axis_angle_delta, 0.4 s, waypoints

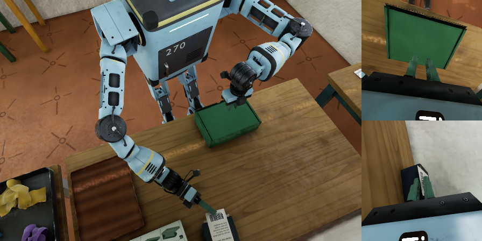R 676 -256 78, 92 37 -13, 16 -6 98, 12. L 387 50 183, 0 0 -100, 17 98 0, 22. Base. Camera 712 -389 999, -42 23 -88, 53 85 -3

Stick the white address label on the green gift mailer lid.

right position: 0.0 0.0 0.0; rotation: -0.80 0.56 -0.22 0.7; gripper: 0.0
left position: 0.0 0.0 0.0
base: 0.0 0.0 0.0
